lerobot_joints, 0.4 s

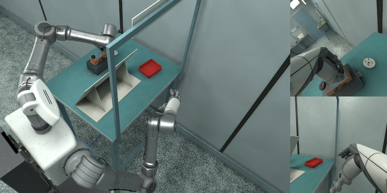R joints 27 24 -3 129 38 -74 41, 645 -168 164, 34 63 -70, 89 2 45, 104, tips 9 -10 133, 25 112 135, 7 113 135, -11 113 131. L joints 90 66 -88 98 78 -107 139, 671 415 137, 0 -1 -100, 5 -100 1, 17, tips 16 -33 134, 27 -66 136, 7 -66 135, -11 -46 60. Torso joints 640. Base. Camera -19 -591 1220, 45 39 -80, 70 -71 5
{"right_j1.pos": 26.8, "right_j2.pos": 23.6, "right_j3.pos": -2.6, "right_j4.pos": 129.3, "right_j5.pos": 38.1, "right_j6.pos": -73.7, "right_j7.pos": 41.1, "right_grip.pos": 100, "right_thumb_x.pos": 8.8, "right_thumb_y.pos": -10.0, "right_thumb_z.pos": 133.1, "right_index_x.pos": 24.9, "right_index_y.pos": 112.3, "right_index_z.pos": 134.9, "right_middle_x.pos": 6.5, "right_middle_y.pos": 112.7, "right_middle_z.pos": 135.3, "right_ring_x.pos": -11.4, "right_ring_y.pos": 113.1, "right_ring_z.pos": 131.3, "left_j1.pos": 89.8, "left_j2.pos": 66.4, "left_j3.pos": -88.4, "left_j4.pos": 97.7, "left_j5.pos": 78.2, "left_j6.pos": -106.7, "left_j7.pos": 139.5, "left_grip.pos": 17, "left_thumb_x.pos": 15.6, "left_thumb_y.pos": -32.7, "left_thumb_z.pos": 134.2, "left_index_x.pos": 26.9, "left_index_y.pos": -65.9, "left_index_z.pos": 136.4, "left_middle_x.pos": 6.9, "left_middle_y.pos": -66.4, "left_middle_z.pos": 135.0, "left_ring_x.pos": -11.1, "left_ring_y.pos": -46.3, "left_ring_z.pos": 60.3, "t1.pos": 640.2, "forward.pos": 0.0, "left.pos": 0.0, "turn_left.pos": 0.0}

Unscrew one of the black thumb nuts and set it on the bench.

{"right_j1.pos": 26.8, "right_j2.pos": 23.6, "right_j3.pos": -2.6, "right_j4.pos": 129.4, "right_j5.pos": 38.2, "right_j6.pos": -73.7, "right_j7.pos": 41.1, "right_grip.pos": 100, "right_thumb_x.pos": 8.8, "right_thumb_y.pos": -9.9, "right_thumb_z.pos": 133.1, "right_index_x.pos": 24.9, "right_index_y.pos": 112.2, "right_index_z.pos": 134.9, "right_middle_x.pos": 6.5, "right_middle_y.pos": 112.7, "right_middle_z.pos": 135.4, "right_ring_x.pos": -11.4, "right_ring_y.pos": 113.0, "right_ring_z.pos": 131.4, "left_j1.pos": 100.7, "left_j2.pos": 58.4, "left_j3.pos": -104.5, "left_j4.pos": 82.5, "left_j5.pos": 99.8, "left_j6.pos": -107.6, "left_j7.pos": 158.7, "left_grip.pos": 2, "left_thumb_x.pos": 16.6, "left_thumb_y.pos": -49.6, "left_thumb_z.pos": 129.1, "left_index_x.pos": 24.2, "left_index_y.pos": -53.9, "left_index_z.pos": 132.5, "left_middle_x.pos": 6.7, "left_middle_y.pos": -60.4, "left_middle_z.pos": 133.0, "left_ring_x.pos": -11.1, "left_ring_y.pos": -45.9, "left_ring_z.pos": 60.3, "t1.pos": 640.3, "forward.pos": 0.0, "left.pos": 0.0, "turn_left.pos": 0.0}
